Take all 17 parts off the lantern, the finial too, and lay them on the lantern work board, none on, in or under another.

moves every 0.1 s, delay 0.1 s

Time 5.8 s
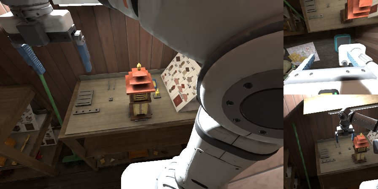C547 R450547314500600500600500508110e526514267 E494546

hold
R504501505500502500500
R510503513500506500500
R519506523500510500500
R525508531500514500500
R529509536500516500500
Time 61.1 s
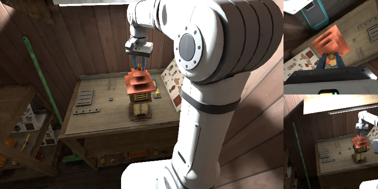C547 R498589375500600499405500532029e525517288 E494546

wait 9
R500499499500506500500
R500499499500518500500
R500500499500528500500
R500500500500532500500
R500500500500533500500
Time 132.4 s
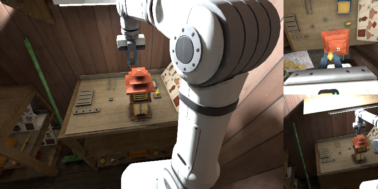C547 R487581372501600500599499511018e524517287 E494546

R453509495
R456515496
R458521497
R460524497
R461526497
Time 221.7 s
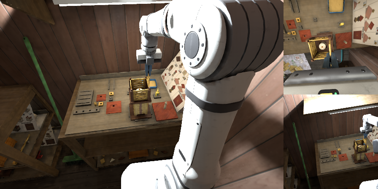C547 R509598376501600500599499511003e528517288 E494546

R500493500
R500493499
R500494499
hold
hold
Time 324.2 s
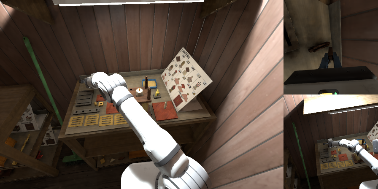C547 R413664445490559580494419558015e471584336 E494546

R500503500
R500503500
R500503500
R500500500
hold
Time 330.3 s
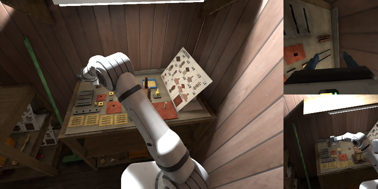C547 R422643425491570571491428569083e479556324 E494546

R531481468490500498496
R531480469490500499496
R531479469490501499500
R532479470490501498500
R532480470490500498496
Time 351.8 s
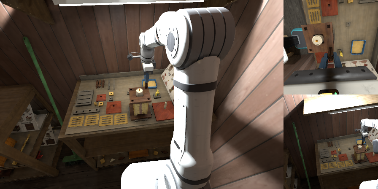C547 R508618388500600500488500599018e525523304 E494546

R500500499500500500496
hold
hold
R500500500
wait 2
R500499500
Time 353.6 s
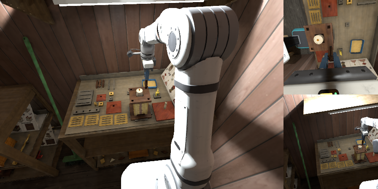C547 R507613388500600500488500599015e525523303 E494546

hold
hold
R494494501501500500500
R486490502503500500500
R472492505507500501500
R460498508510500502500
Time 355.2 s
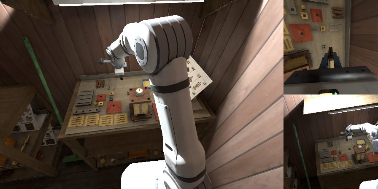C547 R465623408494589546489454588015e508528308 E494546

R465521525514500502500
R466521527512500502500
R468522528511500502500
R470522530510500502500
R470521531510500501500
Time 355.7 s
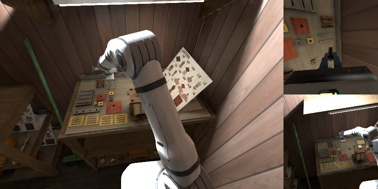C547 R448633421492576564491435576015e496539318 E494546

R470521532510500501500
R470521533510500501500
R472522533510500502500
R474525531509500502500
R478528528508500501500
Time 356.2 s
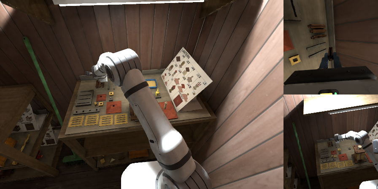C547 R432644437491565576492424564015e484557329 E494546

R486530520
R494531513
R499526507
R500519505
R500510502
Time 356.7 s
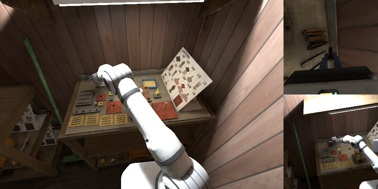C547 R426659446490559580493420559015e478574336 E494546

hold
hold
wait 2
R501501500
R500502500
R500503500
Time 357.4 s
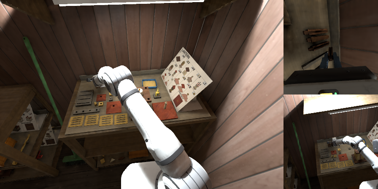C547 R426662446490559580493419559015e478576337 E494546

R500503500
hold
R500503500
R500503500
R500503500
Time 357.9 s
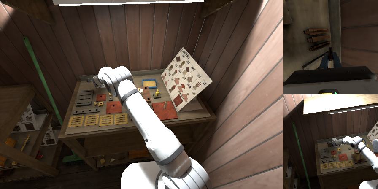C547 R426663446490559580493419559015e477577338 E494546

R500502499
R500502499
R499503500
R499503500
R500500500
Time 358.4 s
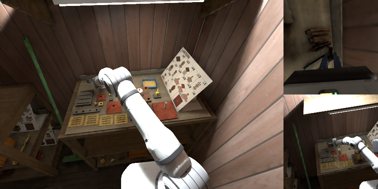C547 R426665446490559580493419559015e477578338 E494546

hold
hold
hold
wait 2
R500500500500500500514
R500500500500500500512
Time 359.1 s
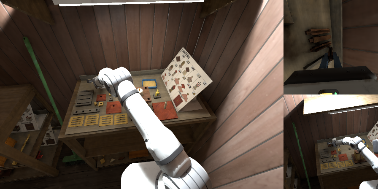C547 R426665446490559580493419559015e477578338 E494546

hold
hold
R500499499500500500512
hold
hold
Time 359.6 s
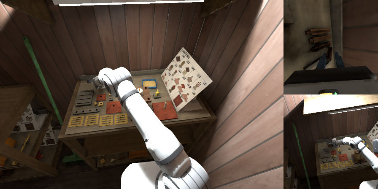C547 R426665446490559580493419559029e477578338 E494546

hold
R500500500500500500512
hold
R500500500500500500515
R500499500
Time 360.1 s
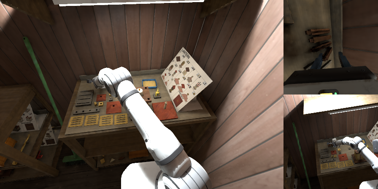C547 R426665446490559580493419559056e477578338 E494546

R500499500500500500515
hold
R500500500500500500516
hold
hold
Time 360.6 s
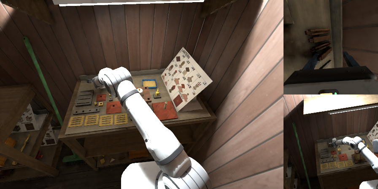C547 R426665446490559580493419559088e477578338 E494546

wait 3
R501499496
R502499492
R502499489
R501499490
R501499491
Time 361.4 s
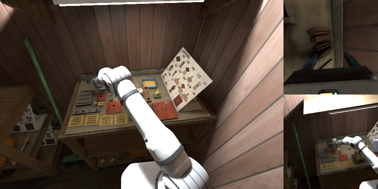C547 R426665444490559580493419559088e477576337 E494546

R501497492
R501494494
R500493496
R501492497
R501491496
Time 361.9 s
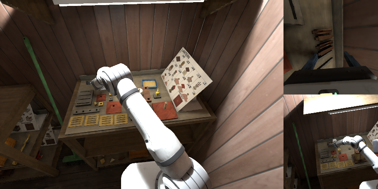C547 R426663440490559580493419559088e477572335 E494546

R501490496
R500491496
R500494498
hold
hold
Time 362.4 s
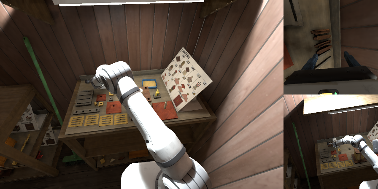C547 R426659439490559580493419559088e478568333 E494546

hold
R502491496499500500500
R504481491497500500503
R508471485495500500500
R512468481493500499496
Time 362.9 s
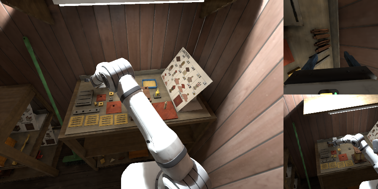C547 R428654436490561578493421561088e479565332 E494546

R521472476491500499496
R529478473489500499500
R534481472488500498496
R533482473488500498500
R533483471488500498500
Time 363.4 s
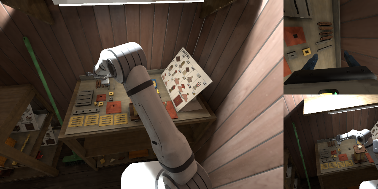C547 R440641424491574567491432573087e489547323 E494546

R534483470488500498496
R534483471488500498500
R534483472488500498496
R533483472488500499500
R534482471488500499496
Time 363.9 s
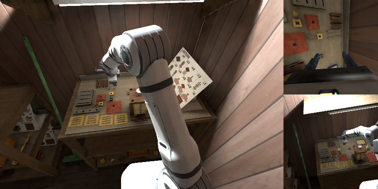C547 R457632409493586551489449585077e501534313 E494546

R533481471488500498500
R533481471488500498496
R532481471488500498500
R534481471487500498496
R535484471487500498500
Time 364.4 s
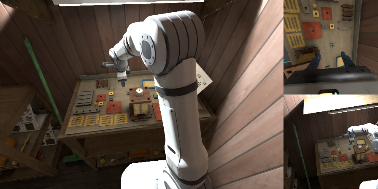C547 R473623394495594533488467594065e512525303 E494546

R536488470486501497496
R538493469485501497500
R538498470484500497496
R534506474486500498500
R527515480488500498500
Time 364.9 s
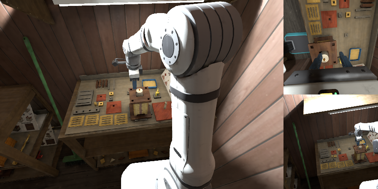C547 R491618379498600509488491599057e521520296 E494546

R516524488
R507528495497500499500
R502526498
R501519499
R500510500
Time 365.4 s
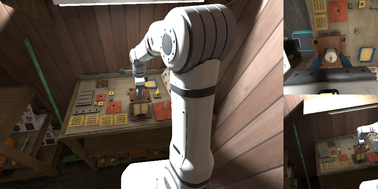C547 R497630375500600501488499599057e521522299 E494546

hold
R500500500
hold
R500500500500500500496
R500500500
hold
R500499499500500500496
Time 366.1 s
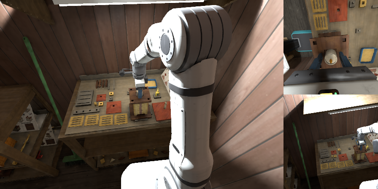C547 R497632375500600501488499599053e521522301 E494546

hold
R500500500500500500496
hold
R500500500500500500496
hold
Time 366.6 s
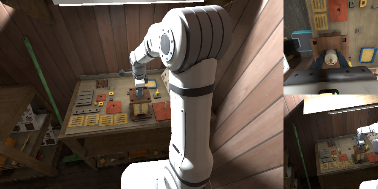C547 R497632375500600501488499599045e521522301 E494546

R500499500500500500496
hold
R500500500500500500496
hold
hold
hold
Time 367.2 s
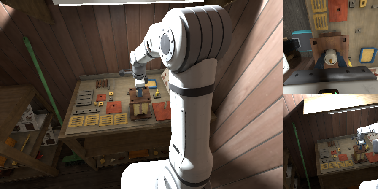C547 R497632375500600501488499599037e521522301 E494546

hold
R501499500
R501497500
R500495500
R499495500
R499495500
R500495501
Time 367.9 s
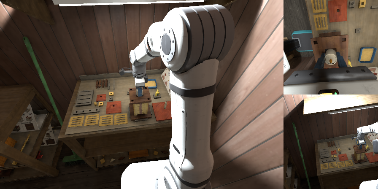C547 R497630375500600501488499599037e521522300 E494546

R500494501
R501494500
R501494500
R501495500
R500496500
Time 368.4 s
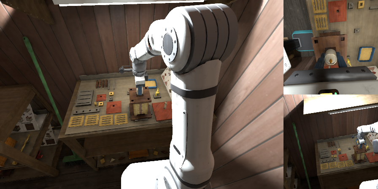C547 R497627375500600501488499599037e522521299 E494546

hold
hold
hold
R497494503
R491489507
R479492516
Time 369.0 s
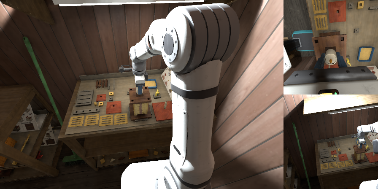C547 R497626375500600501488499599037e522521298 E494546

R469499525
R463504531
R463505532
R464507530
R467512528
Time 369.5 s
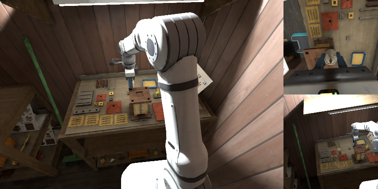C547 R482625388500600500488500599037e514527309 E494546

R470521527
R473529526
R475533525
R478534524
R482535522
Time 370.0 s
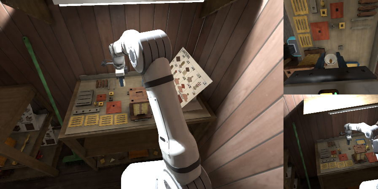C547 R467636402500600500488500599037e504541325 E494546

R485538518
R490541512
R495543507
R499540502
R500536499
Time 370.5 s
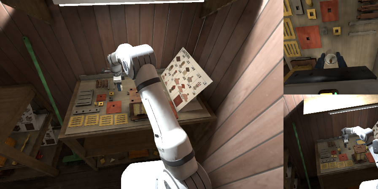C547 R461656410500600500488500599037e497555336 E494546

R500528498
R500520499
R500510500
hold
hold
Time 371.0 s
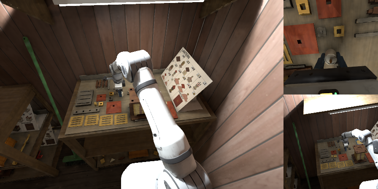C547 R460670410500600501488499599037e495561339 E494546

hold
R500500499
R500501499
R500502499
R500503500
R500503500
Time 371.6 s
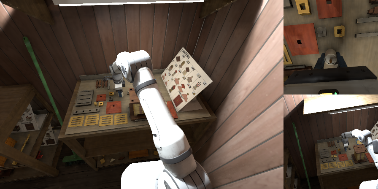C547 R460670409500600501488499599037e495561339 E494546

R500503500
R500503500
R500503500
R500503500
R500503499
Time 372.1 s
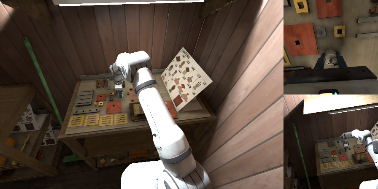C547 R460672410500600501488499599037e495562340 E494546

R501504499
R500503500
R500503501
R500502501
R500500500
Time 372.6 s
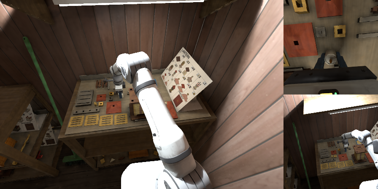C547 R460673410500600501488499599037e495563340 E494546

hold
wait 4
R500500500500500500519
hold
hold
hold
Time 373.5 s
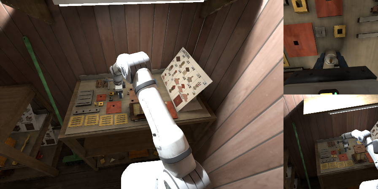C547 R460673410500600501488499599045e495563340 E494546

hold
hold
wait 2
R500490499
R500479498
R500466499
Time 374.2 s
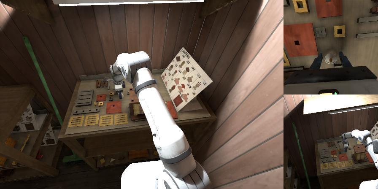C547 R460671409500600501488499599056e495562340 E494546

R501459499
R504456497
R508457494
R511459490
R514460489
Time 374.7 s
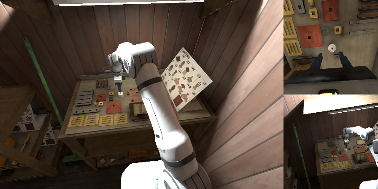C547 R462651408500600501488499599056e498552334 E494546

R516460487
R517461487
R518465484
R520471481
R522481475
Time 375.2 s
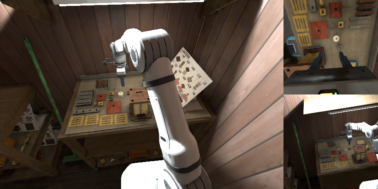C547 R471632401500600501488499599056e506539323 E494546

R524489469
R526495466
R527496466
R527498465
R527498464
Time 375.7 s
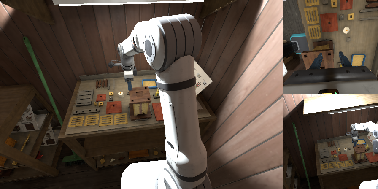C547 R483627385499600501488499599056e514527309 E494546

R528497464
R528498466
R523504471
R516510477
R510514485
